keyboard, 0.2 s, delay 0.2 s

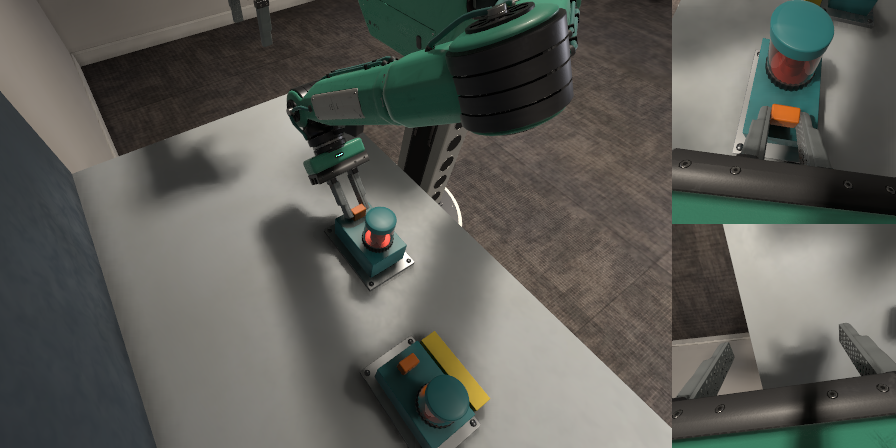R -170 361 748, 0 100 0, 60 0 -80, 110. L 42 543 422, 39 70 -60, -83 0 -55, 27. Camera 621, 1 82 58, 100 -1 0

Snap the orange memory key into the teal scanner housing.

L> d1 f2 s1 x27
